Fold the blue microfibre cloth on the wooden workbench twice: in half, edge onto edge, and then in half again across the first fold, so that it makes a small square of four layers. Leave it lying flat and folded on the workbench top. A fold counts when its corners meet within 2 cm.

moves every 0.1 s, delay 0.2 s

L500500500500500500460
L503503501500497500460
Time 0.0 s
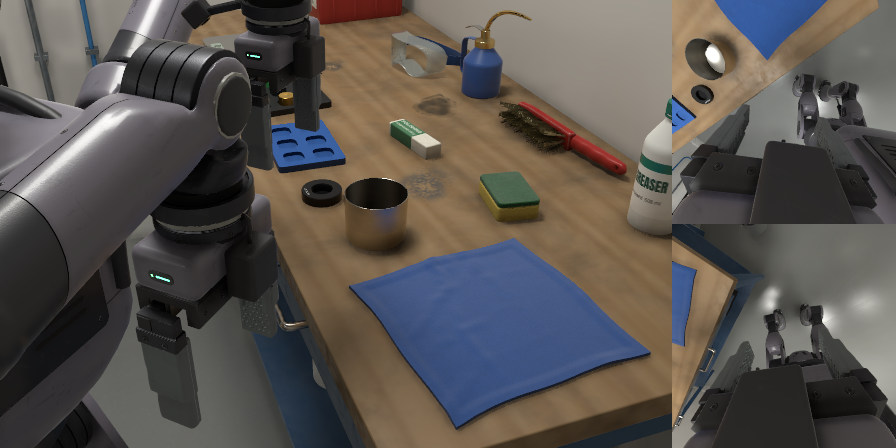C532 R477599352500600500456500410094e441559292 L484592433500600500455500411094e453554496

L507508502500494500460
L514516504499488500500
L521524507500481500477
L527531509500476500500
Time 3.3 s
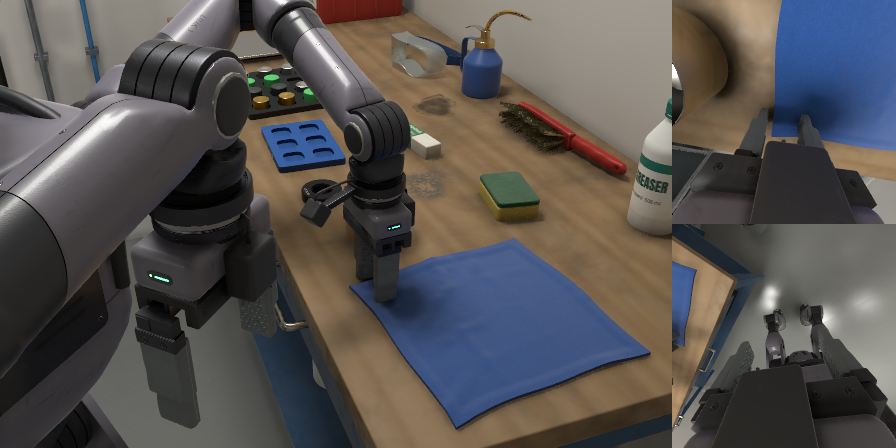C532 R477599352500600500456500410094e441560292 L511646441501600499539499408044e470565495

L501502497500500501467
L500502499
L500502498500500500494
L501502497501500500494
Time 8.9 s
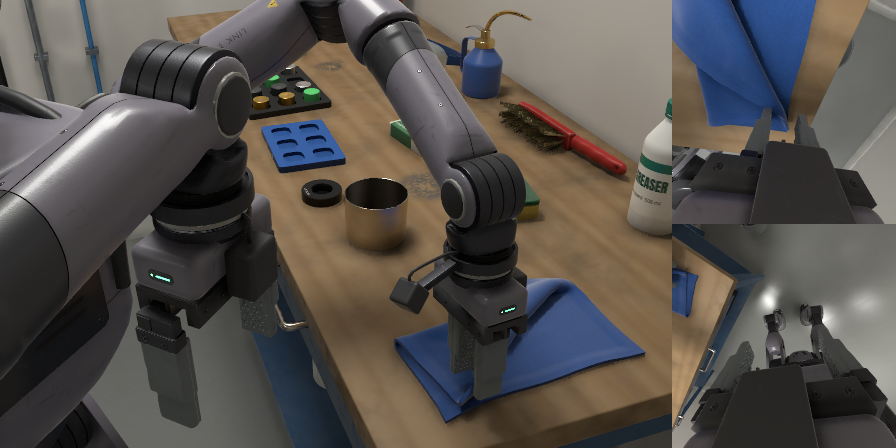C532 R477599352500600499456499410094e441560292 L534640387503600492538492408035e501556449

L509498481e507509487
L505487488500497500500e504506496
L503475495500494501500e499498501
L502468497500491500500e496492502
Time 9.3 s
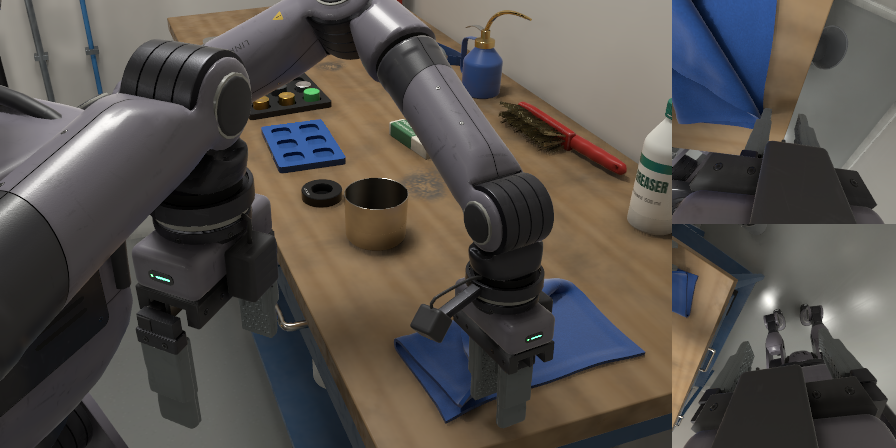C532 R477599352500600500456499410094e441559292 L537639378503600492539492408035e504558443

L501470499500489501509e495492503
L501481506500487501500e496495506
L500494516500486501500e496497512
L500500529501485502500
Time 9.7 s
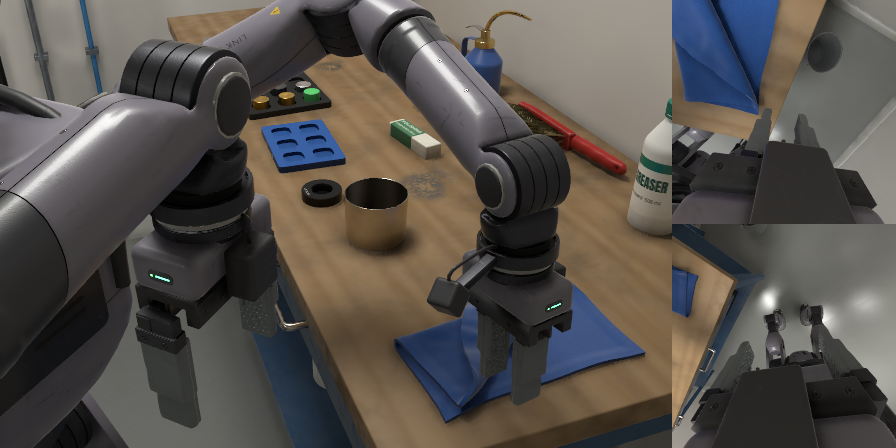C532 R477599352500600500456500410094e441560292 L538626378503600493553493416035e502555444

L501501541501483502500
L501501552501481502500
L501501559501480502500
L501501564502480502500
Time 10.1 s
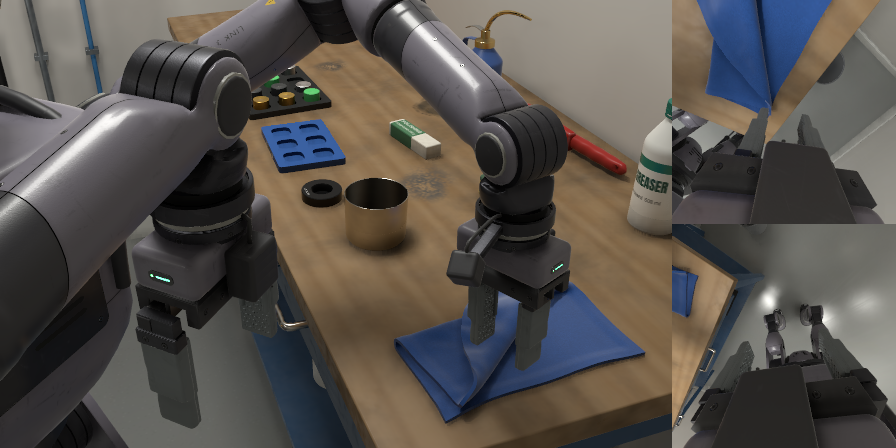C532 R477599352500600500456500410094e441560292 L539626391502600495570495429044e498555456

L501501566502481502500
L501501566502482502500
L500501563502483501500
L501501555502485501500e482520532
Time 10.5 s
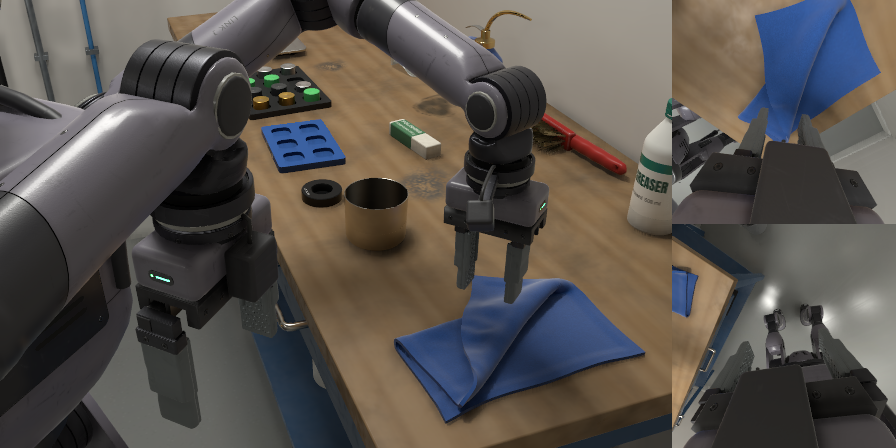C532 R477599352500600500456500410094e441560291 L540626422501600497589498454044e490559475

L501501547502488501500
L501500535502491501500
L501500523502494501500
L501500511
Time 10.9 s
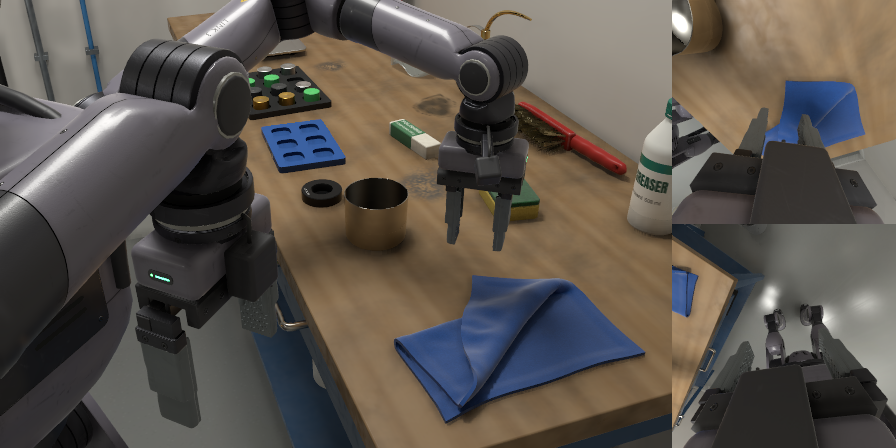C532 R477599352500600500456500410094e441559291 L541627441500600499596499470044e483567487

hold
hold
hold
L500500500
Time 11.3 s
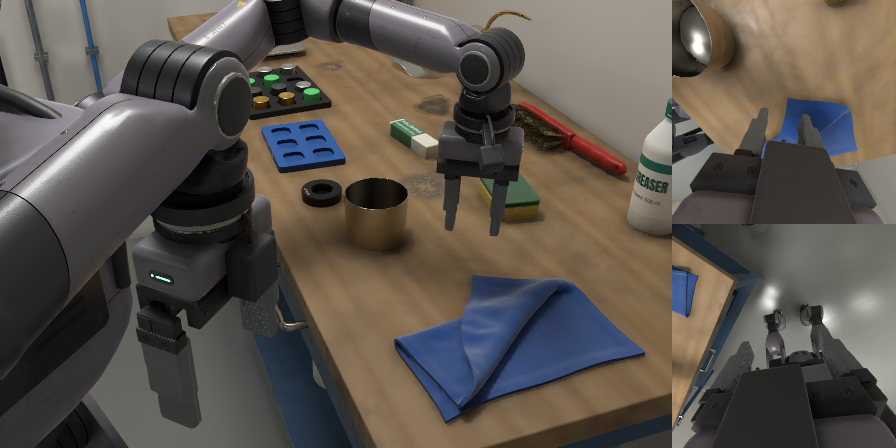C532 R477599352500600500456499410094e441559292 L541627445500600500597500474044e483568488

hold
L500499500
L500499499
hold
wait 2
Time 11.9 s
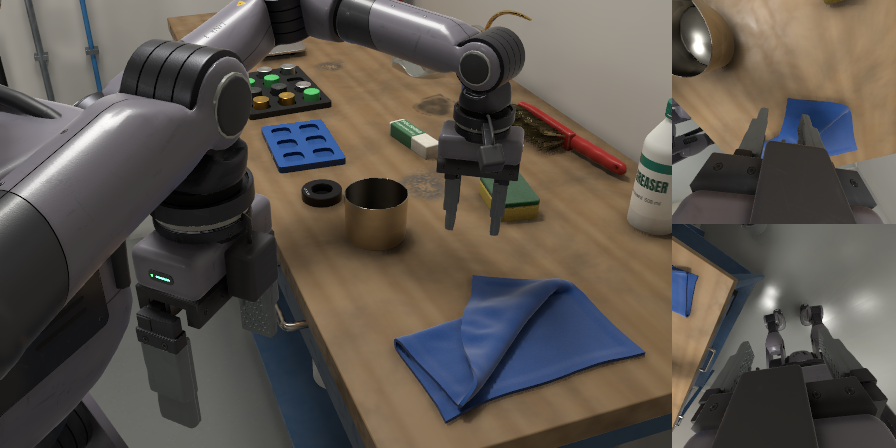C532 R477599352500600500456500410094e441559292 L541626445500600500597500474044e483567487

L502512492500502500500
L504524484500504500500
L505532480500505500500
L504534481499504499500
L502529488
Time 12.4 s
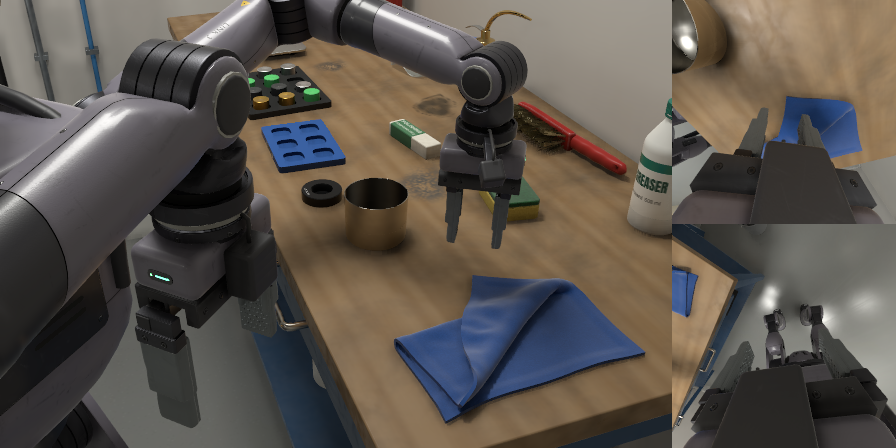C532 R477599352500600500456499410094e441559292 L542633440500600500595501470044e487566483

L501521496500501500500
L500514500
L500509500
L500505500
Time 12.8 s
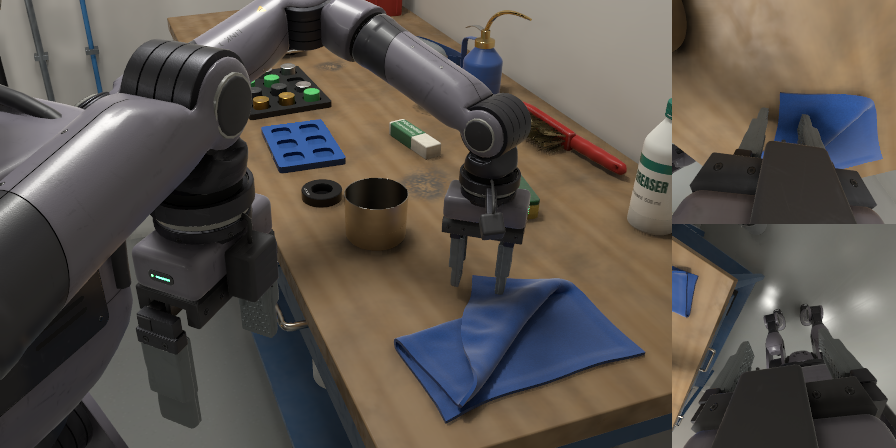C532 R477599352500600499456499410094e441559292 L543644436500600500595500467044e490567480

hold
hold
L501501500500500500489
L503502500500500500478
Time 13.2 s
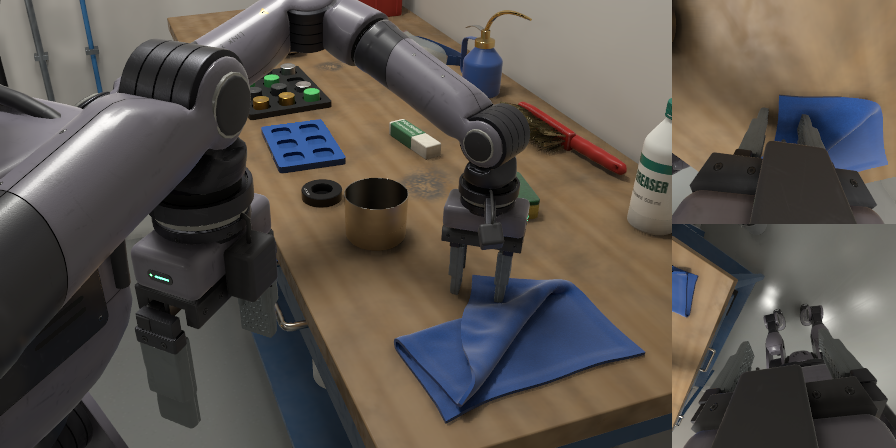C532 R477599352500600500456500410094e441559292 L543646436500600500595500467044e490568480

L503502499
L503501499500500500472
L502501499
L503501500500500501494
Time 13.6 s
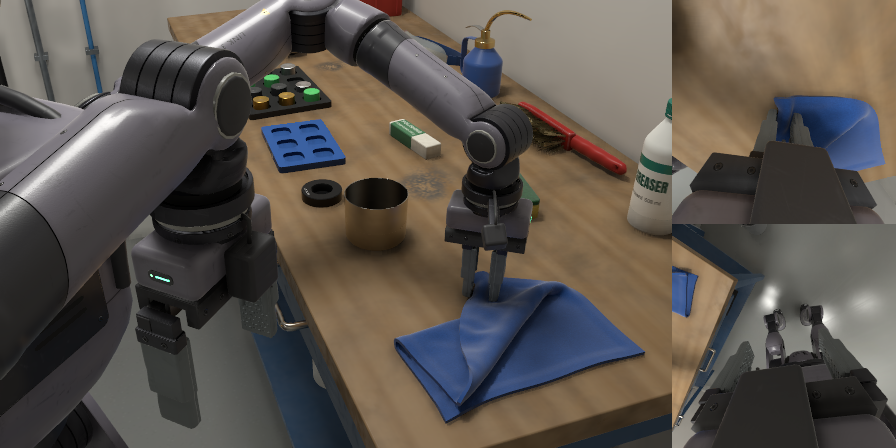C532 R477599352500600500456500410094e441559292 L544646435501600500595499467011e491568479

L504501499500500501495
hold
L502502500
L502501500
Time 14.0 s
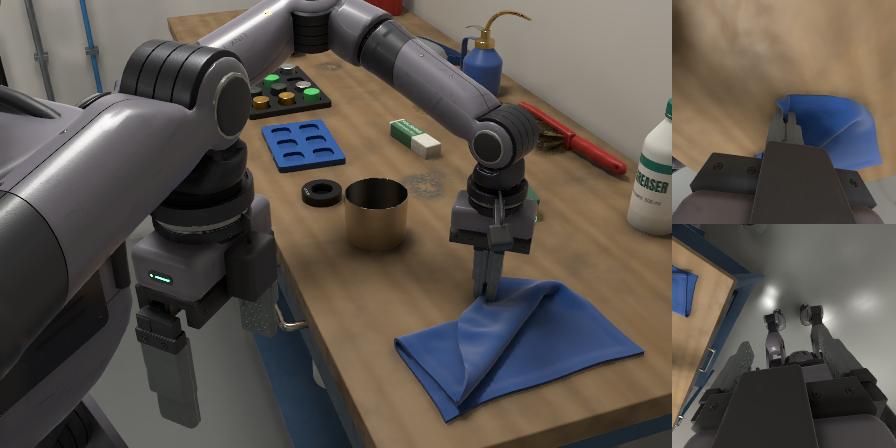C532 R477599352500600500456500410094e441559292 L545646435500600500595500467005e492567478

L501500500500500500490
L501499500
L501494499500501500500
L502488496500502499500
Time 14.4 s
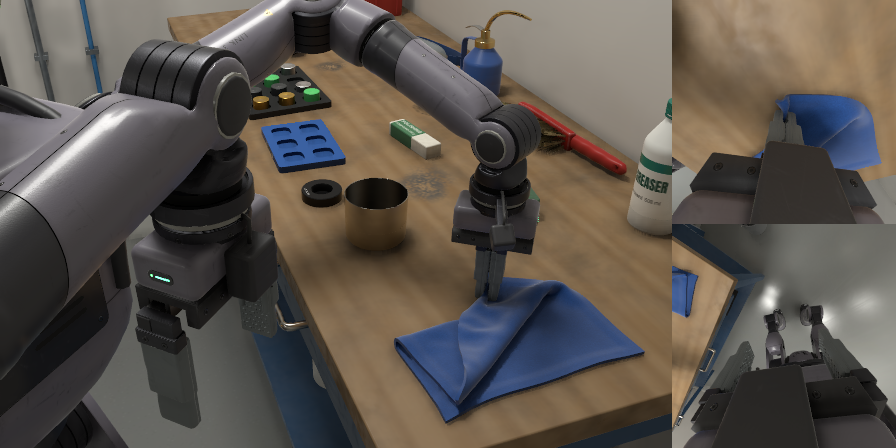C532 R477599352500600500456500410094e441559292 L546646435500600500595500467004e492567478

L503479493500503499500
L504473491500505499500
L506471490499507498500
L507473489499508497500
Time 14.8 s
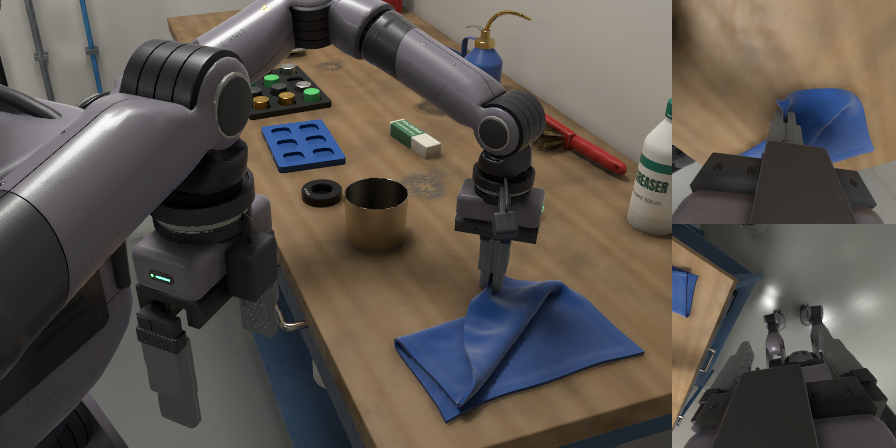C532 R477599352500600500456499410094e441559292 L547638432501600500593499463004e492564477

L513475486499514496500
L519478482499520494500
L520482481499521493500
L517487485499519494500
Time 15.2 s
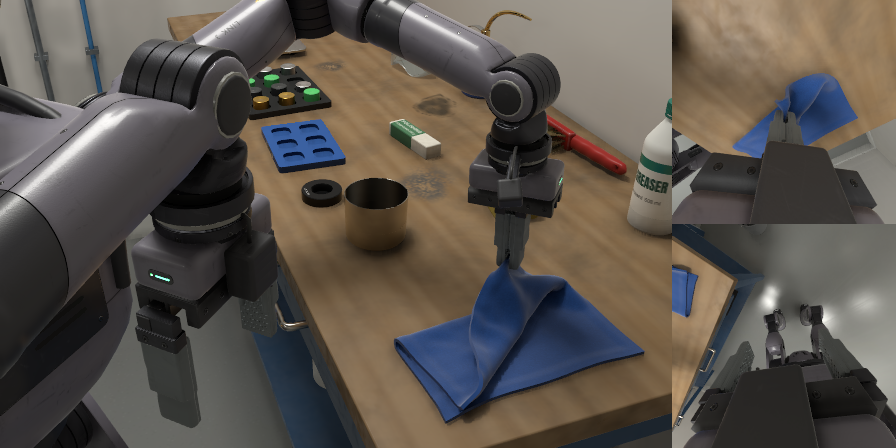C532 R477599352500600500456499410094e441559292 L552627426507600497584493446004e493561473

L511492491499512496500
hold
hold
hold
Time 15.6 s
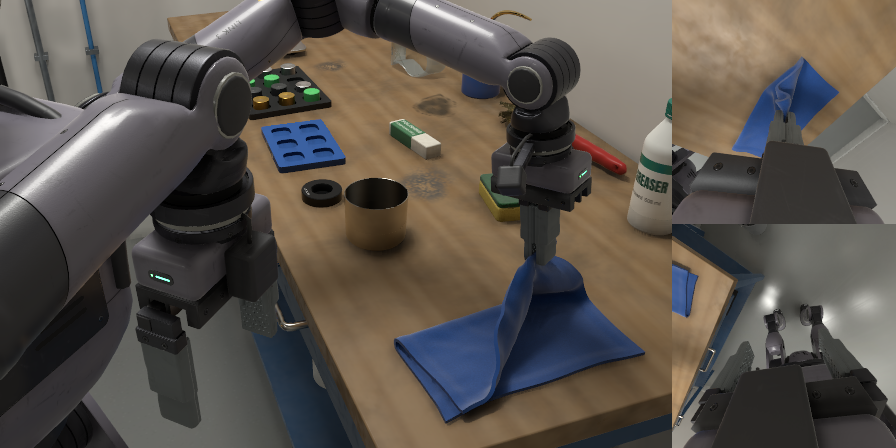C532 R477599352500600500456499410094e441559292 L557623422512599494572488432004e494560470

hold
hold
hold
hold
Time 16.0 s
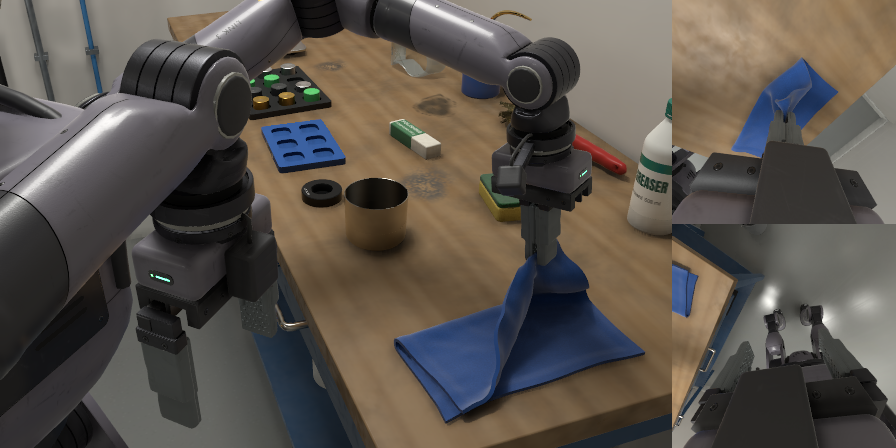C532 R477599352500600500456499410094e441559292 L557623422512599494572488432004e494560470

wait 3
L509505495500507498500
L519510489500514495500
L527516485500519493500
L529518485501520492500
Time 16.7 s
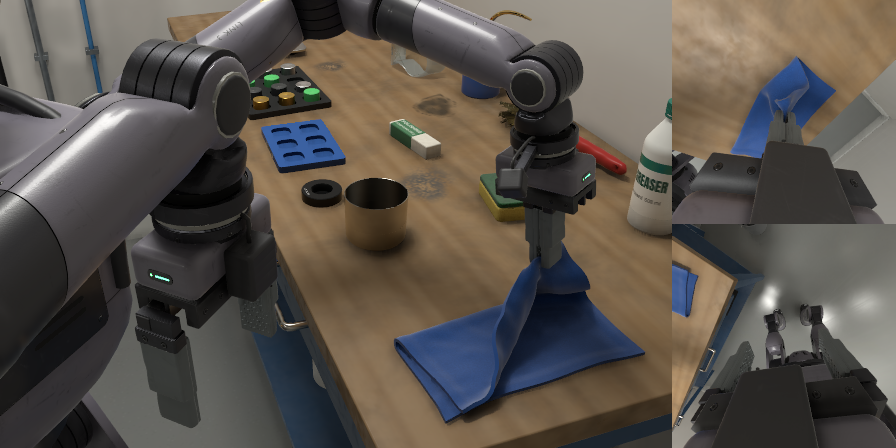C532 R477599352500600500456500410094e441559292 L560625419514599493565485426004e496561468

L526520488501516494500
L521519491501512495500
L517520495500509496500
L514518496500508496500
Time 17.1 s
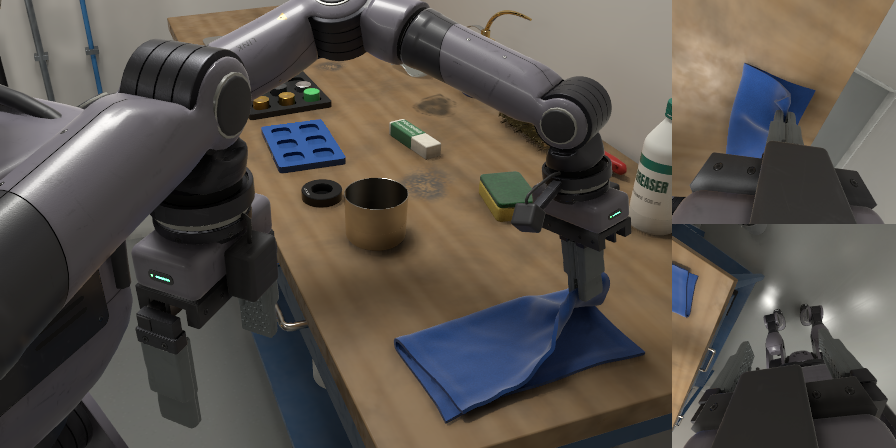C532 R477599352500600500456499410094e441559292 L572635413521597490544481412004e502565461

L511515498500506497500
L508510499501504498500
L504505499
hold
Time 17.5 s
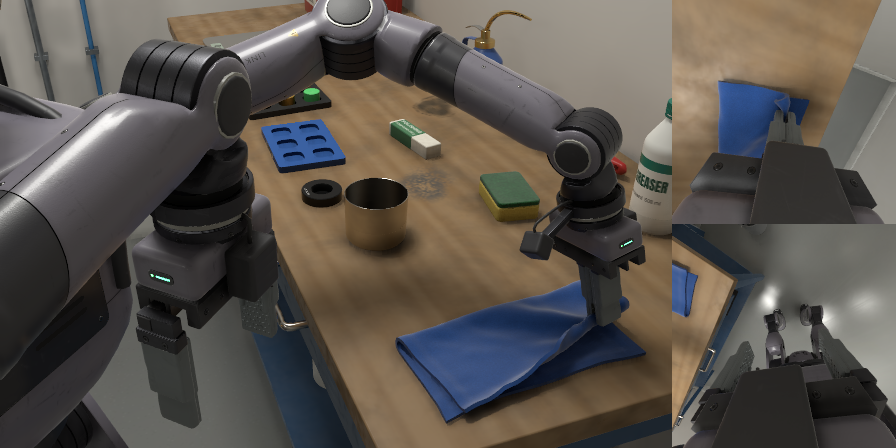C532 R477599352500600500456499410094e441559292 L576640413523597488537480409004e504569458

hold
hold
L498500499
L496500496500500501500
L494500494501500502500
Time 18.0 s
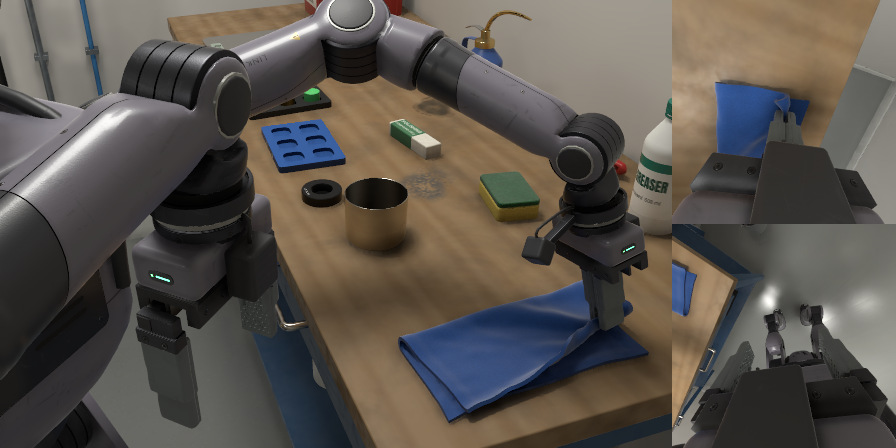C532 R477599352500600500456500410094e441559292 L576640412523597488537480409004e504569458

L493501492501501502500
L493501493501501502500
L494500494
hold
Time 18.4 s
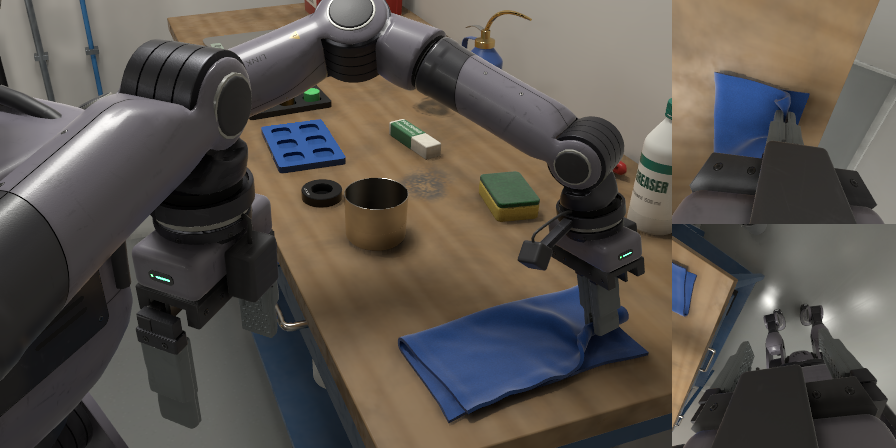C532 R477599352500600500456499410094e441559292 L573641410521597490537482409004e504568456

hold
hold
L502498496500500500516
L503495493500500500531
L503495492
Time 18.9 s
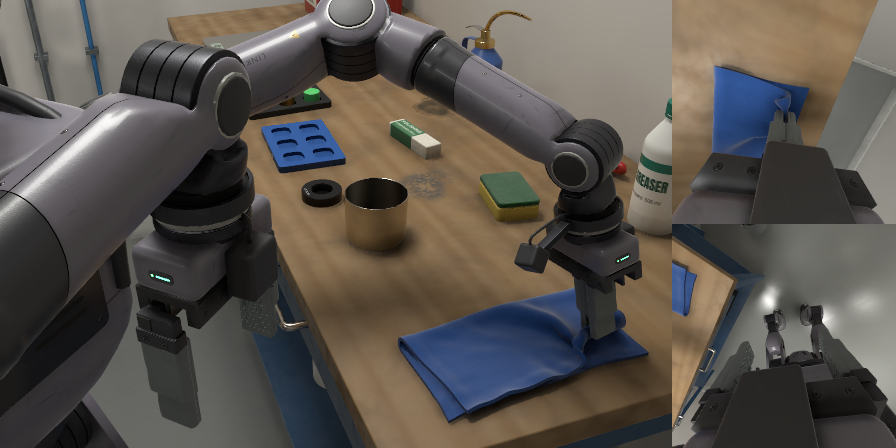C532 R477599352500600499456499410094e441559292 L572640408520597490537483409004e505568455

L503498493
L503499494
L503500495
L504499492497500497500
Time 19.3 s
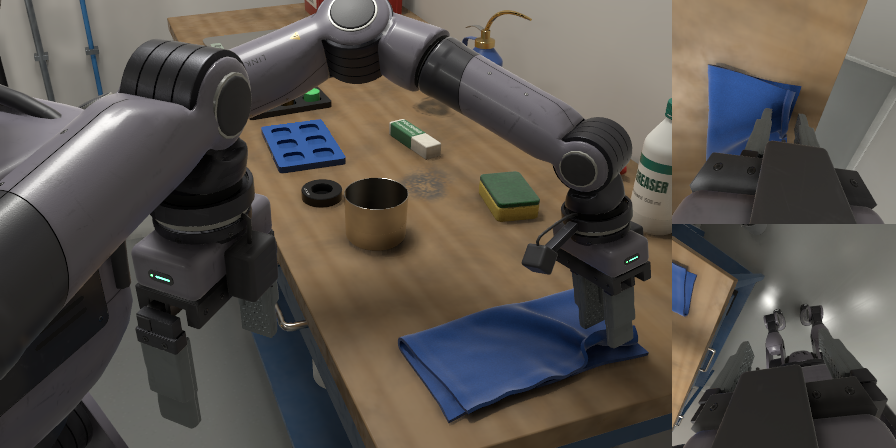C532 R477599352500600500456499410094e441559292 L573639405520597490537483409035e505568452

L506500487494500494500
L509500481491501491500
L510499476489501489500
L510498477490501489500
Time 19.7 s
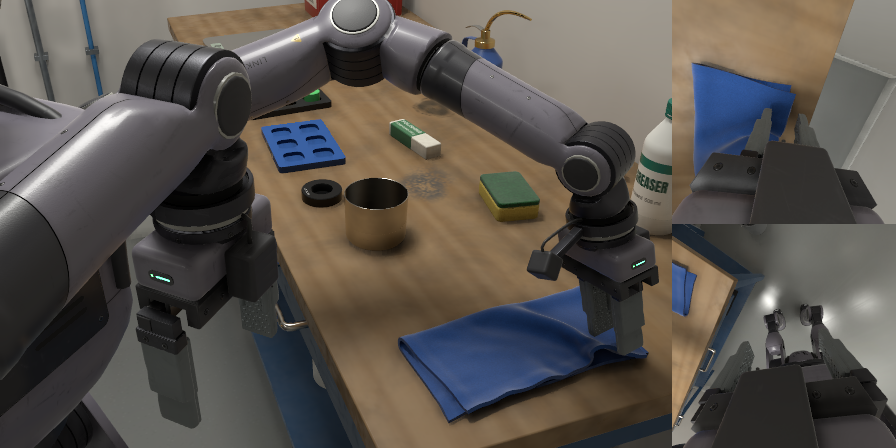C532 R477599352500600500456499410094e441559292 L575639401525595484536476410035e506568453

L508496481492500492509
L503489488497500497500
L498480493501500502500
L494474495504500506500
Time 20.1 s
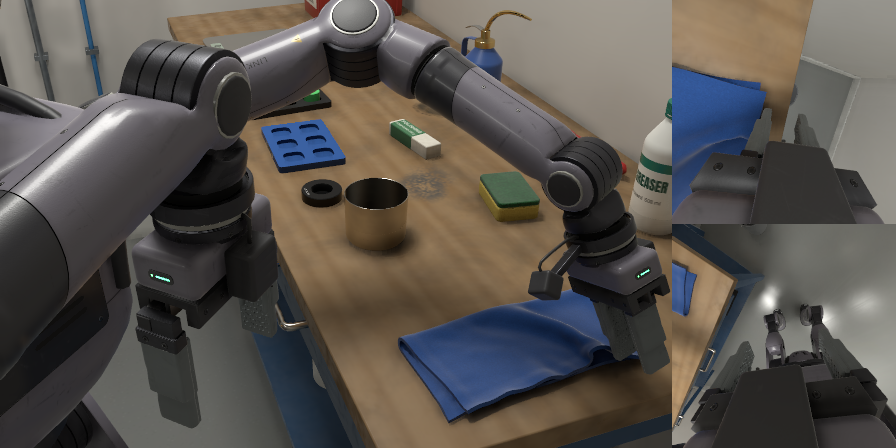C532 R477599352500600500456500410094e441559292 L579638392537589472531460414035e505568453

L489476495506500509500
L479486494507500510500
L469495494507500511500
L454501494508500512500
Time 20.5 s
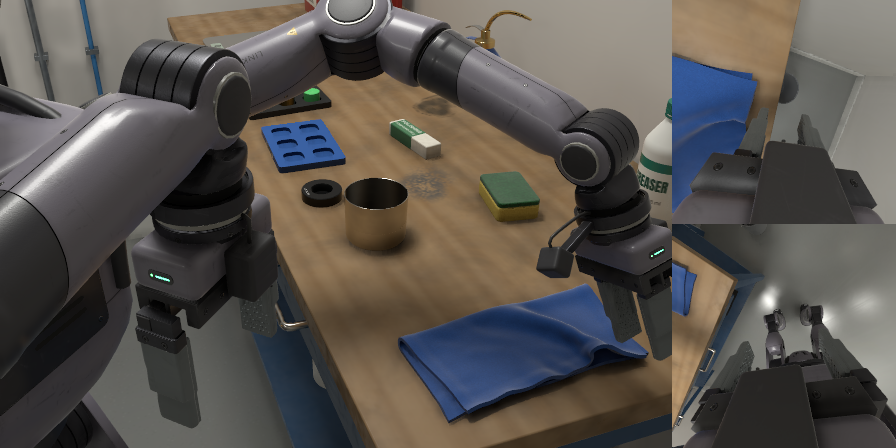C532 R477599352500600500456499410094e441559292 L575628390528593478534469411044e505564448

L444502494509500513500
L440502495510500513500
L442502496509500512500e494489501
L453502497507500509500
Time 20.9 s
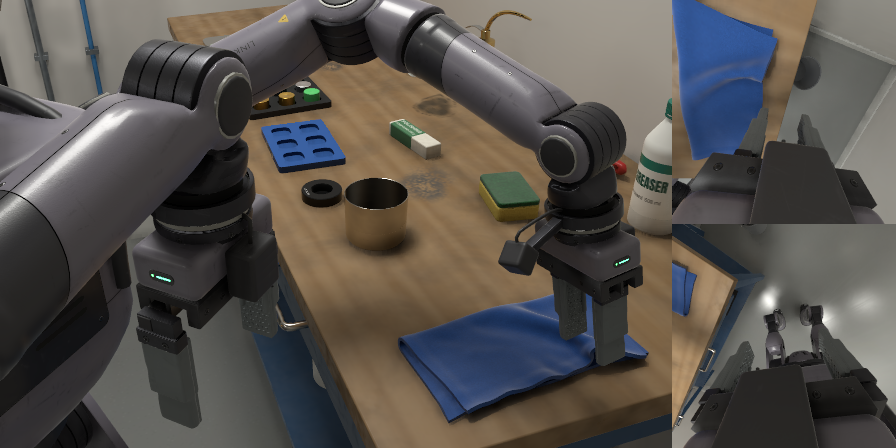C532 R477599352500600500456499410094e441559292 L555628388512599490538486408044e502558448

L468501499504500507500
L484501499502500504500
L494501499
hold
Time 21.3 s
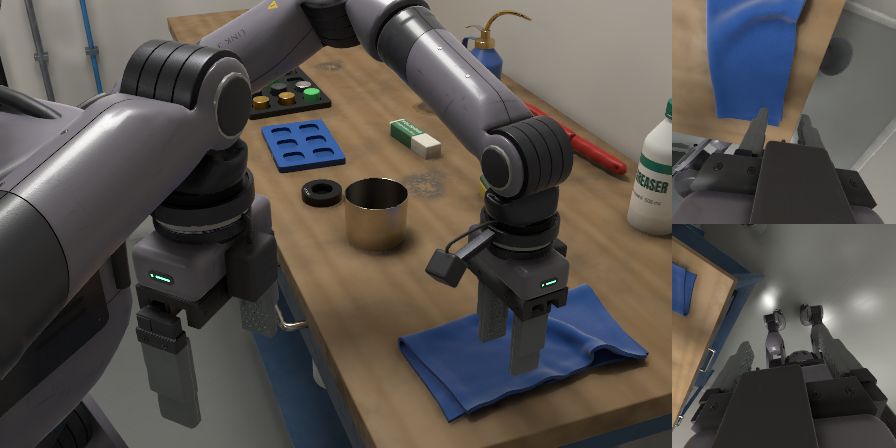C532 R477599352500600500456500410094e441560292 L537629388500600500539500408044e501555448

L500500500
L500501500
L499509500499500500500
L498518500497500499500
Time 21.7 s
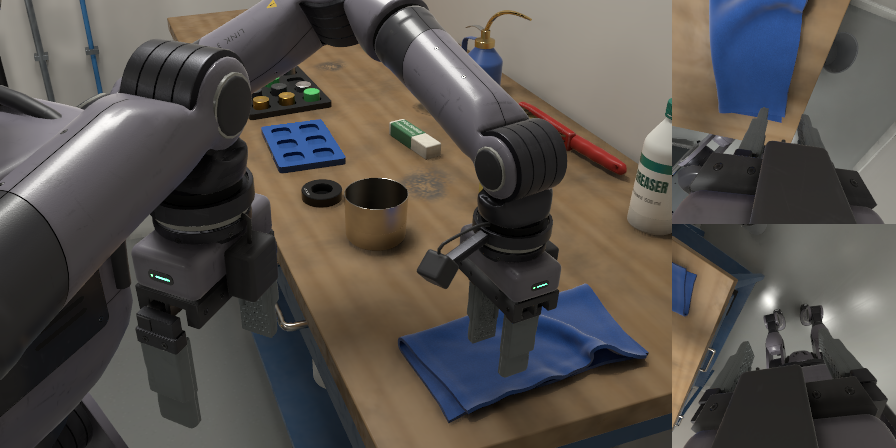C532 R477599352500600500456500410094e441560292 L537629387500600500539500408044e501555448

L498526501497500498500
L498528501497500498500
L498524500
L499518500
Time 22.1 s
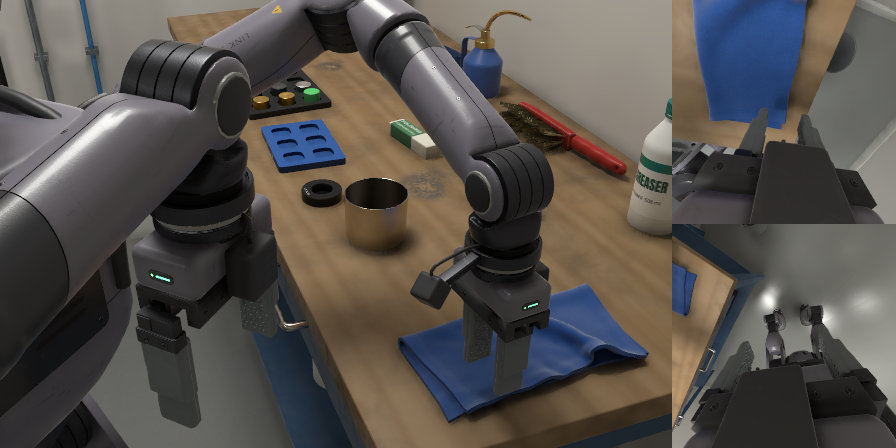C532 R477599352500600500456500410094e441560292 L536639388502600496539496408044e502558450

L500513500
L500509500
hold
L500501500
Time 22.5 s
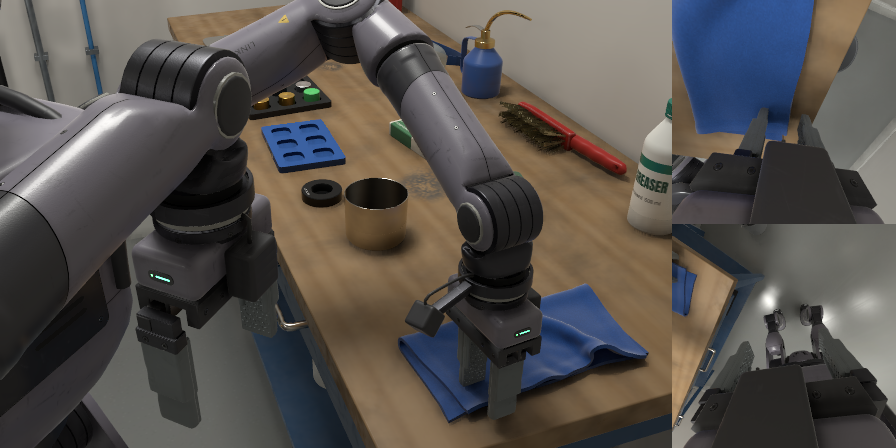C532 R477599352500600500456500410094e441560292 L536645388502600496539495408044e503561449

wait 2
L499500502500500500489
L498500504500500500478
L498500505
L498500505499500500467
